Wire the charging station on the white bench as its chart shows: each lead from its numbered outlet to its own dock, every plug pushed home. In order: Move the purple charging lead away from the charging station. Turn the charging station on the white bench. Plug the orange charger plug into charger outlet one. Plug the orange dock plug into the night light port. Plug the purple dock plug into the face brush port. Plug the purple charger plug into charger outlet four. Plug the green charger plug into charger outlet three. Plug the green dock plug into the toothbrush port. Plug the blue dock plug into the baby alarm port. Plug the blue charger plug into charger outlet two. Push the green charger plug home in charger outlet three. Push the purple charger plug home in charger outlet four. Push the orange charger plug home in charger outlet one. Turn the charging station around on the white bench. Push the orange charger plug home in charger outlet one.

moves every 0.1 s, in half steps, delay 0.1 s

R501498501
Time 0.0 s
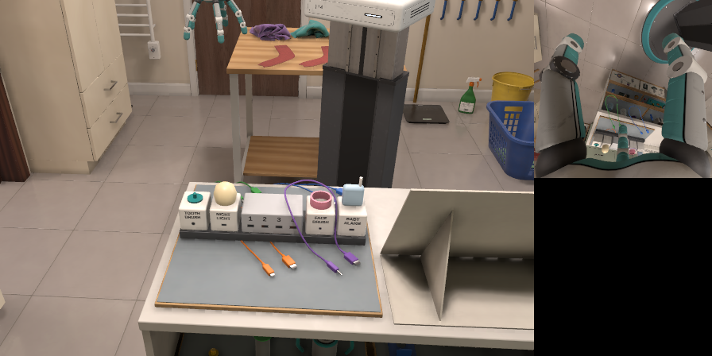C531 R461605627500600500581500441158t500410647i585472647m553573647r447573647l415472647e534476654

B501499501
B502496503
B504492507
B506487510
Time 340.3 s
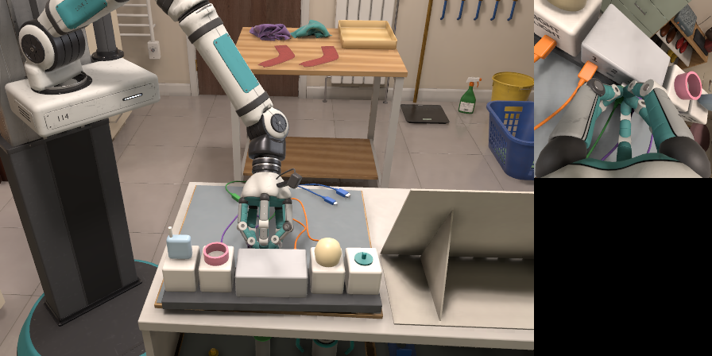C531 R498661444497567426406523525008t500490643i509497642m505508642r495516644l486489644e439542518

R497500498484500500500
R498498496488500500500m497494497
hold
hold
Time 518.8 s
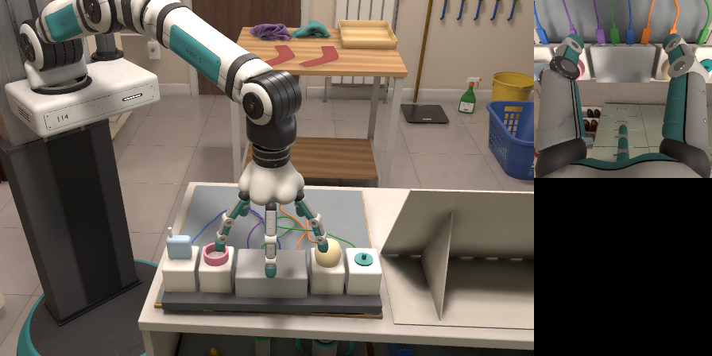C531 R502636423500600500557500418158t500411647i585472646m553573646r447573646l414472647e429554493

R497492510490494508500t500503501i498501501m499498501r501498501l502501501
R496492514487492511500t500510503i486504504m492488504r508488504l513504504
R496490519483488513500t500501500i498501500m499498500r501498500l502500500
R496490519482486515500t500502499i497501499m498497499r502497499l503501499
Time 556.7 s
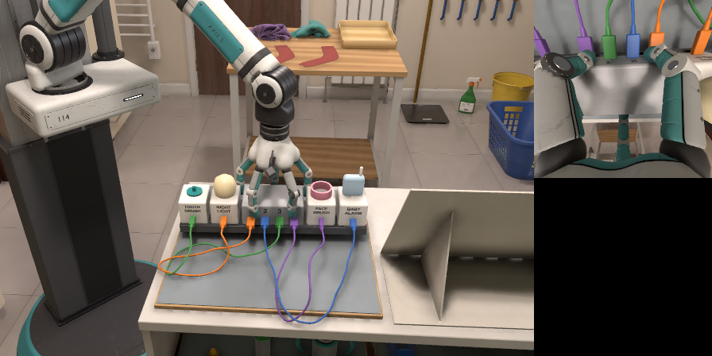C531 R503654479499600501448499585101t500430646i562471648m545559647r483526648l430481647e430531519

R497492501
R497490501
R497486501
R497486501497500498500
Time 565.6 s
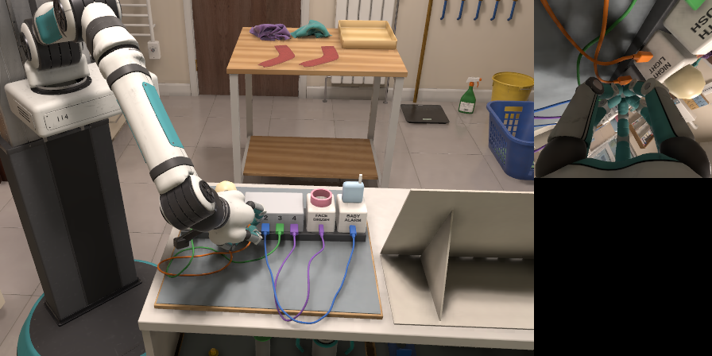C531 R490657457535567565542427553011t500485645i513496644m508511644r492511644l488496644e419556484

Rt500498501i503499502m502503502r498502502l496499502
Ri504499503
hold
R497498501
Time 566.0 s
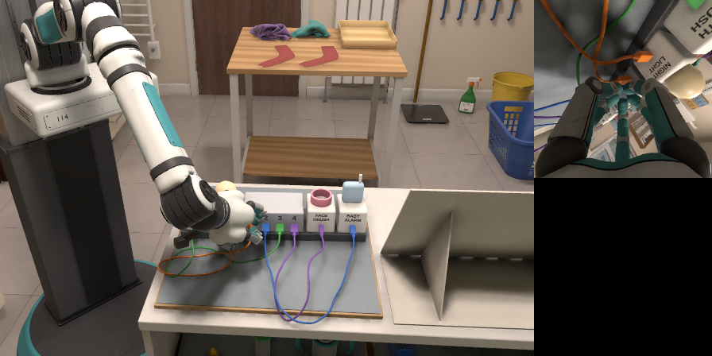C531 R490657457535567565542427553015t500484646i515495646m509513646r491512646l485495646e419556484

R496502502
R498506503503500499500
R498508503
R499508502503498499500
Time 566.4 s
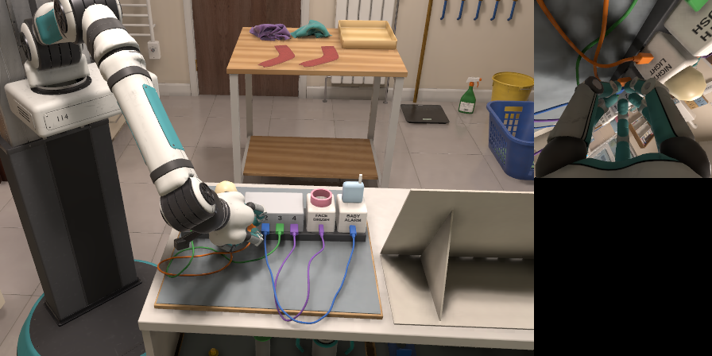C531 R490658457535567566542426552018t500483647i516495647m510514647r490514646l484495646e419556484

R498510503
R500510504500500500500
R499506506
R497502510
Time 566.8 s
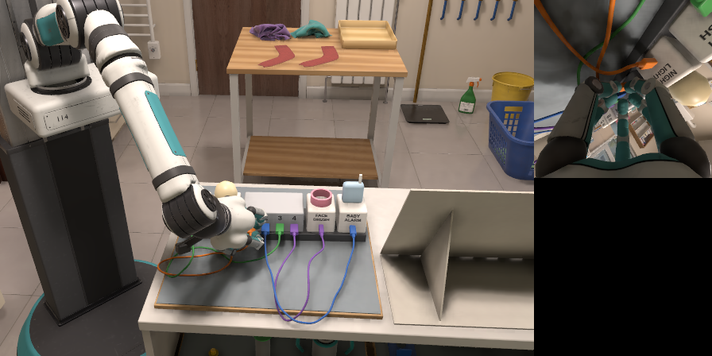C531 R490660458534566567542426552018t500483647i516495647m510514647r490514646l484495646e420558483

R497500512
R498498511
R499498509
R498498508
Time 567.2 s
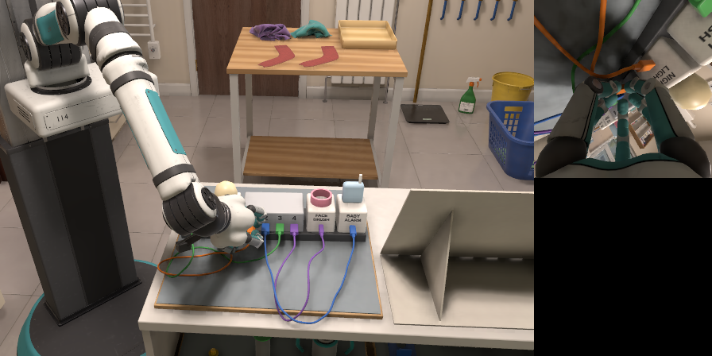C531 R490661460535566566542426552018t500482647i516495647m510514647r490514646l484495646e420557484

R499498509t500501500
R498498511
R500498512
R500498512t500502499
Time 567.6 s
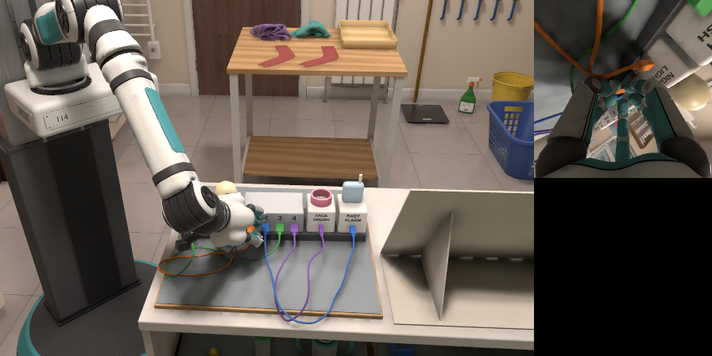C531 R490660460535567566542426553019t500481647i516495647m510514647r490514646l483494647e420556484

R500498512t500503499
hold
Rt500504499l501502500
hold
Rt500505498l501503500
hold
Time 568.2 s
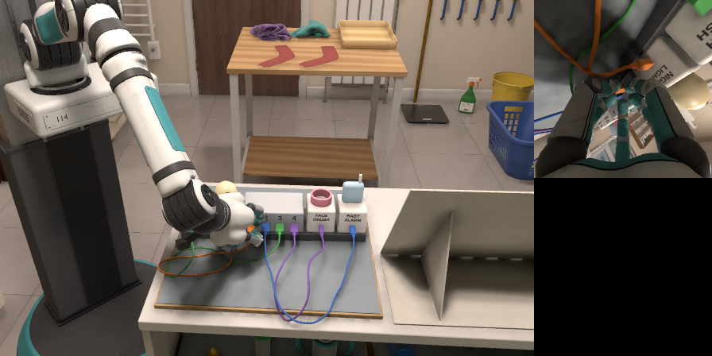C531 R490660460535567566542426553019t500481648i516495647m510514647r490514646l483493647e420556484

Rt500505498
Rt500505498
R500498512
R502496513l501502499
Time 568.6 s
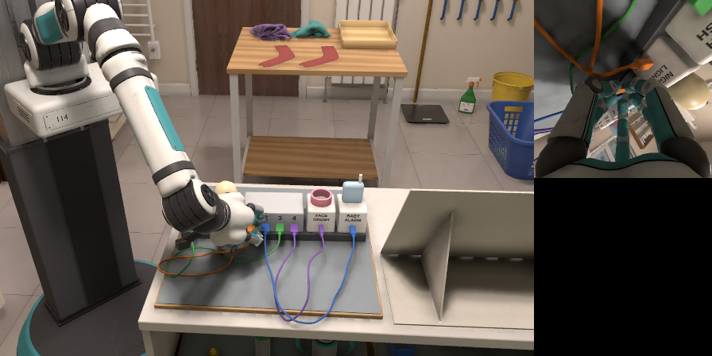C531 R490660460535567566542426553019t500482647i516495647m510514647r490514646l483494647e420556484

R502496513t500505498
hold
hold
hold
R500500504
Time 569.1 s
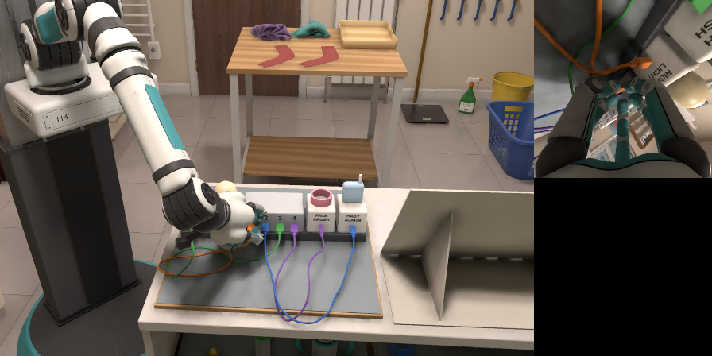C531 R490659460535567566542426553019t500482647i516495647m510514647r490514646l484495646e420555485

R499502497t500506497
R501498491t500506497
R500492488l500499500
R499482490
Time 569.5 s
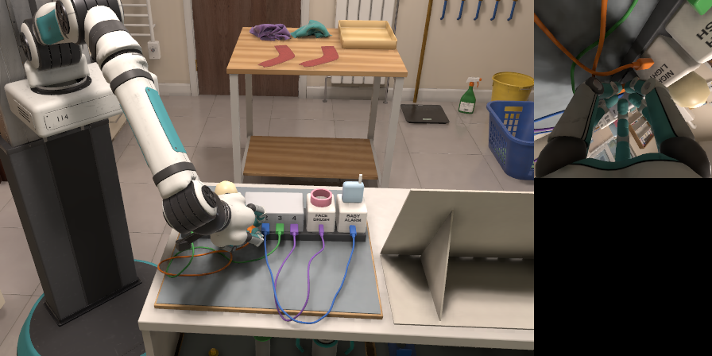C531 R490660459534567566542426553017t500485646i516495647m510514647r490514646l484496646e420557484

R498474492497502501500t500502499l500498500
R499470495t500501500
R497474501498500499500t500495502i502500500m501501500r499502500l498499500
R500472504497496498500
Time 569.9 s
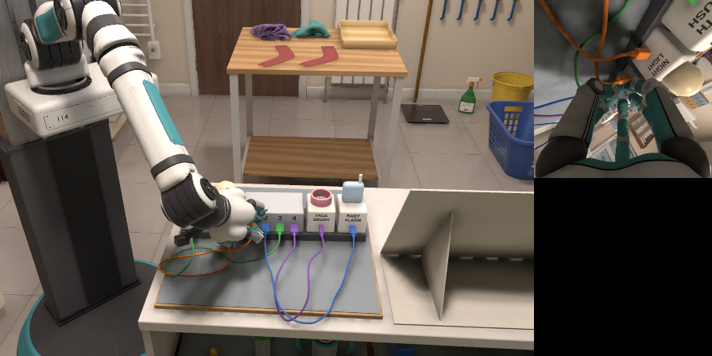C531 R490655457535567565543427553015t500487644i516495647m510514647r490514646l484495646e419555484

R502466508493492500500t500495501
R506464513486488501500t500494500i504498500m503503500r498503500l496499500
R508468514481482500500t500498500i501499500m501502500r499501500l498499500
R509474517478478498500t500495500i504498500m503504500r497504500l496499500
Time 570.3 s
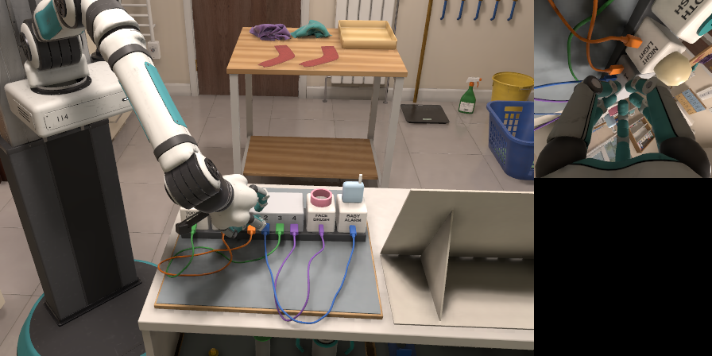C531 R491649459531571563540430559022t500481646i518494647m511515647r489516646l482494646e419549488

R509482520475474499500t500498500i502499500m501502500r498502500
R510482522475472499500t500495500i505498500m503504500r497504500l495498500
R511482521475472499500t500498500i502499500m501502500r499502500l498499500
R511484521475472499500t500495500i505499500m503504500r497504500l495498500
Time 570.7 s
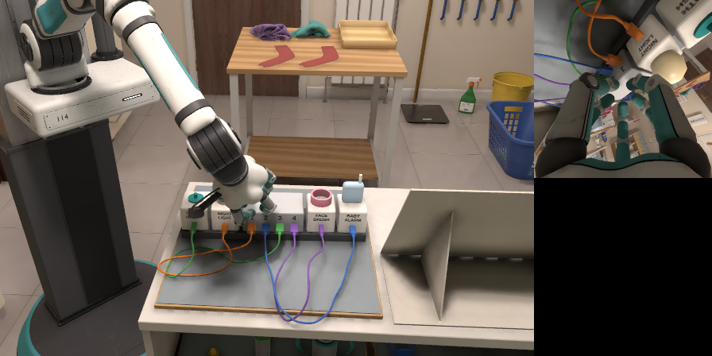C531 R494645462521581554526442577030t500477646i522493646m513518647r486519646l478493646e421542494

R511484521475472499500t500498500i502500500m501502500r499502500l498499500
R510484522477472500500t500495500i505499500m503504500r497504500l495498500
R510482522478470498500t500498500i503499500m502502500r498502500l498499500
R508482521476470497500t500495500i505498500m503504500r497504500l495499500
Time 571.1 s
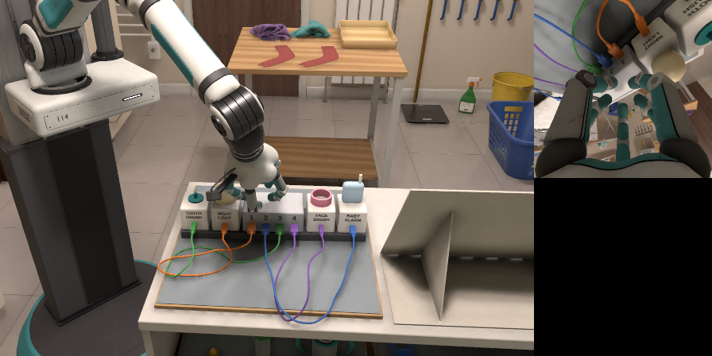C531 R496642467511590542508457590038t500473646i525492646m516522646r484522646l474491646e423537502

R508484521478470498500t500498500i502499500m502502500r499502500l498500500
R510484522478470498500t500495500i505498500m503504500r497504500l495499500
R511486521478468498500t500498500i502499500m501502500r498502500l498499500
R511484521478468498500t500495500i505498500m503504500r497504500l495498500
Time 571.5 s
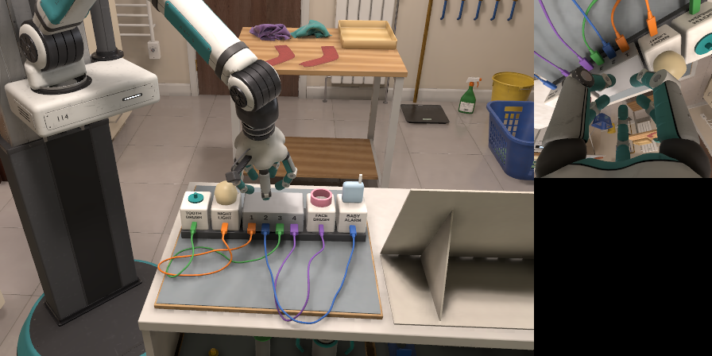C531 R499639471505596528486473595046t500468646i529490646m518525646r482525646l471491646e424532509

R510486522479468499500t500498500i502499500m501502500r499502500l498499500
R510484522479468499500t500495500i505499500m503505500r497504500l495498500
R509484520479470499500t500498500i502500500m502502500r499502500l498499500
R508486518482472499500t500495500i505499500m503504500r497504500l495498500
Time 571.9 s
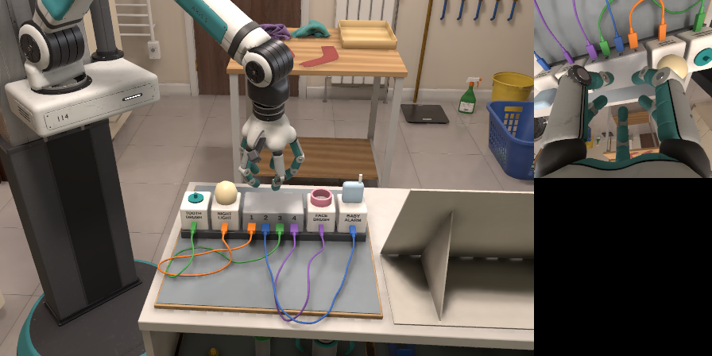C531 R501637475500599512463489592054t500464646i533489646m521528646r479528646l467489646e424528516

R507488516487476499500t500498500i502499500m501502500r498502500l498499500
R503490511489482498500t500495500i505498500m503504500r497504500l495499500
R501494505494488499500t500493500i507498500m504506500r496506500l493498500
Rt500490500i510497500m506508500r494508500l490497500
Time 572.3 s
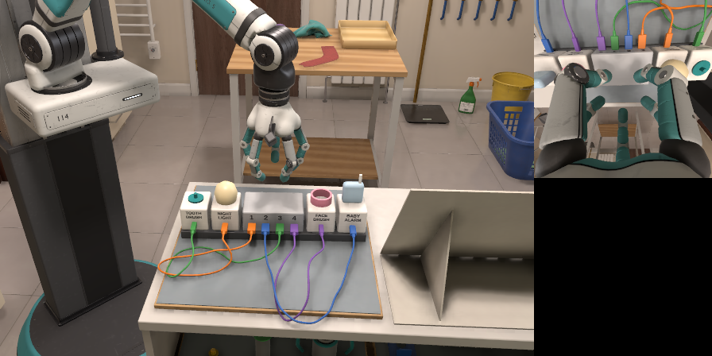C531 R503634478500600501447499585063t500460646i537488647m523532647r477532646l463488646e424525521

Rt500489500i511496500m507509500r493510500l489496500
Rt500489500i511496500m507510500r493510500l489496500
Rt500489500i512496500m507510500r493510500l488496500
Rt500489500i512496500m507510500r493510500l488497500
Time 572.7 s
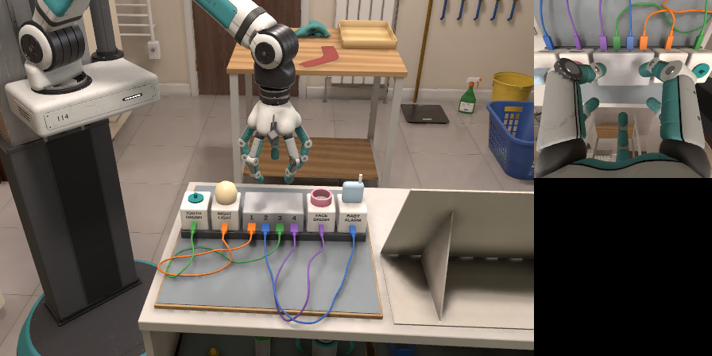C531 R504634478500600500445500583087t500448646i549484647m530541647r470542646l451484646e424524521

Rt500492500
Rl495499500
Rm502502500
R497490501m501501500
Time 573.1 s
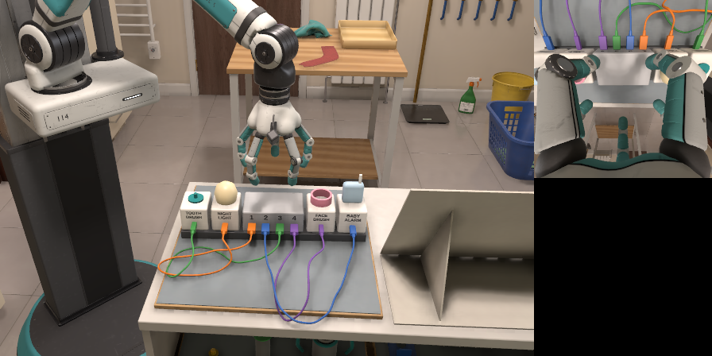C531 R504634478500600500445500583110t500437646i560480647m537551647r463551647l440481646e424524521

R496482502
R495468504t500499500i501500500r499501500l499499500
R496456507500502500500
R490450520499504502500t500497500i503499500m502503500r498503500l497499500
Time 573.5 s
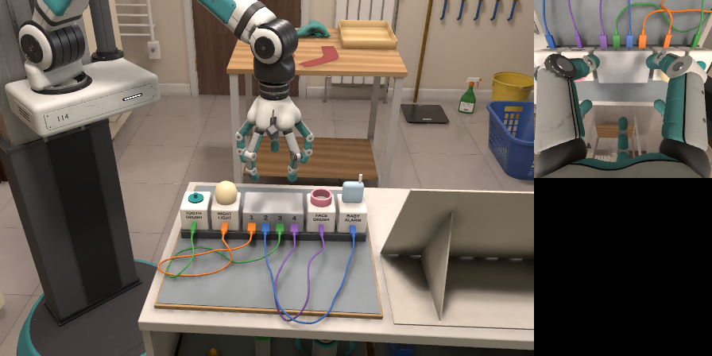C531 R503631479500600500445500583111t500436646i560480647m537551647r463551646l439481646e423523522

R481450535499508502500t500499500i501500500m501501500r500501500l499500500
R473458556501514503500t500497500i504499500m502503500r498503500l496499500
R468466569502516501500t500500501i501500500m500501500r499500500l499500500
R466472577502516501500t500496500i504499500m502503500r498503500l496499500
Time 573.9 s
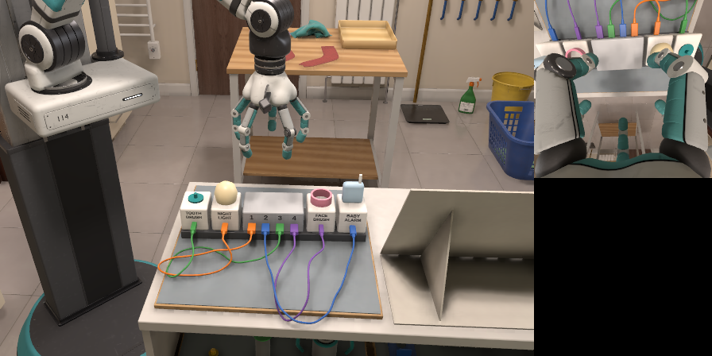C531 R500621486499600500450499587115t500434646i562480647m539553647r462553647l438480646e417517528

R465474579501518503500t500500501i500499500m500501500r499500500l500500501
R465474579501518503500t500497500i503499500m502503500r498503500l497499500
R465472579500516500500t500500499i501500500m501500500r500501500l500499500
R464470581500514500500t500496500i504499500m503503500r498503500l497499500
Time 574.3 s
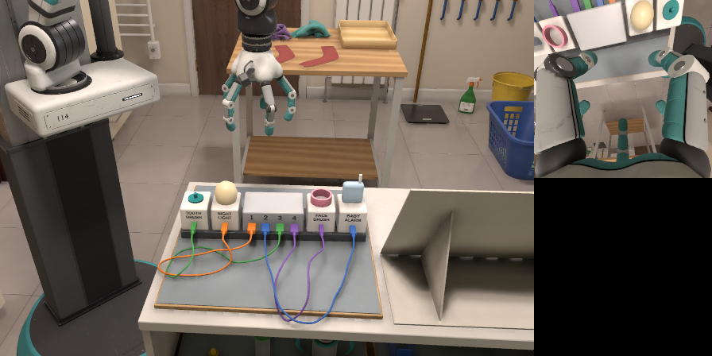C531 R493615503498600500462499593120t500432647i565479647m539555647r460555647l435479647e408510536

R462470580500514500500t500499500i501500500m501500500r500501500l499500500
R466474573501514498500t500496500i503499500m502503500r498503500l496499500
R472480563501510498500t500500499i500500499m500501500r499500500l499500500
R480486546501508498500t500497500i503499500m502503500r497503500l496499500
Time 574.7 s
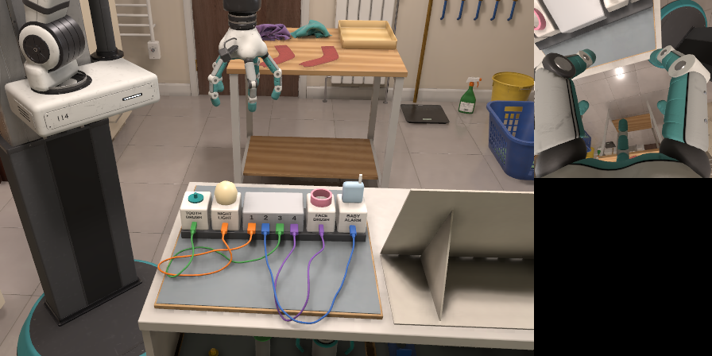C531 R486610520499600500472500596124t500429647i567478647m541557647r459557647l433478647e396505544

R485490529t500494500i506498500m504505500r496505500l494498500
R493494512500502500500t500490500i510497500m506508500r494508500l491497500
R496498502t500489500i511496500m507509500r494509500l490496500
Rt500492501i511496500m507509500r493509500l489496500
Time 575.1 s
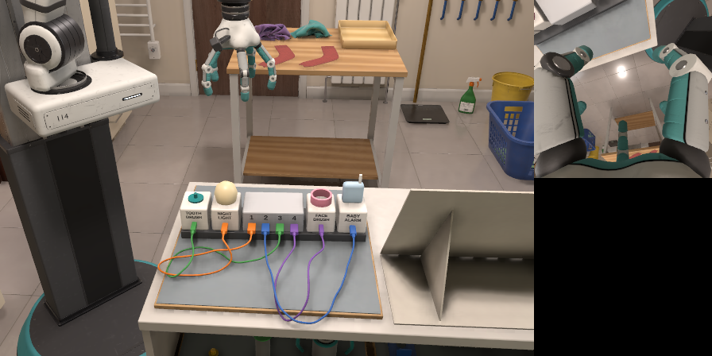C531 R483608527500600499476501597137t500423647i573477647m545562647r455562647l427476647e392504546

Rt500493501i509497500m506508500r495508500l491497500
Rt500494500r497505500
Rm501502500
hold
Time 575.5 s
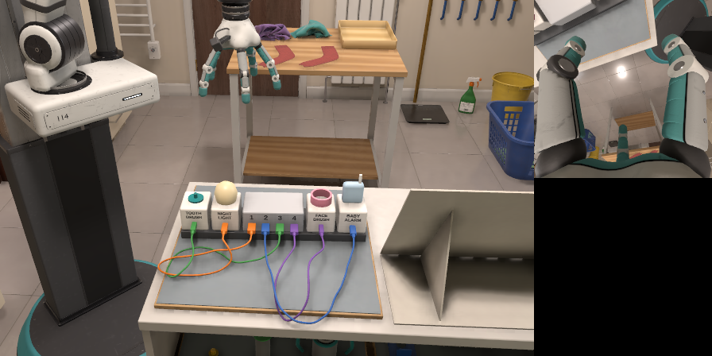C531 R483608527500600499476500597158t500412647i585472647m553573647r447573647l415472647e392504546

hold
hold
hold
hold
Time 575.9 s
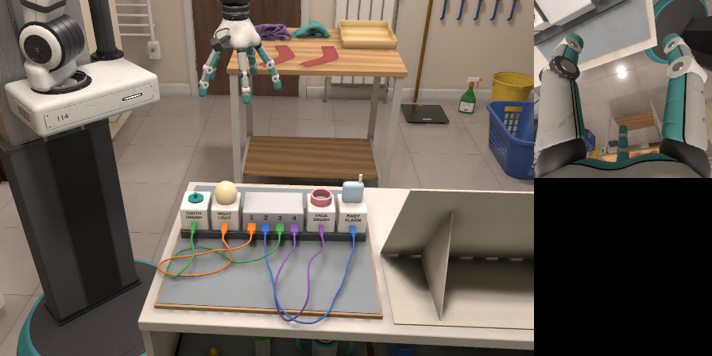C531 R483608527500600499476500597158t500410647i586472647m553573647r447573647l415472647e392504546

hold
hold
hold
hold
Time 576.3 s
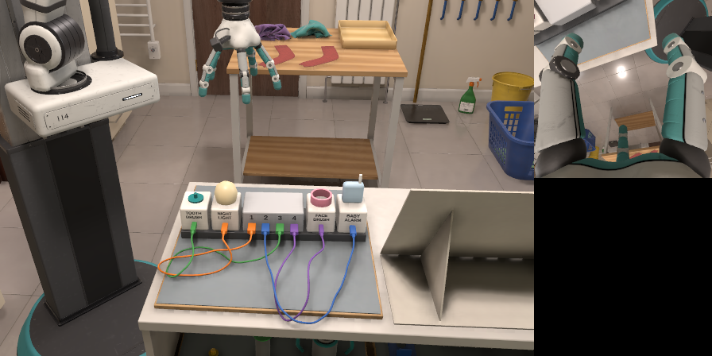C531 R483608527500600499476500597158t500410647i586472647m553573647r447573647l415472647e392504546

done
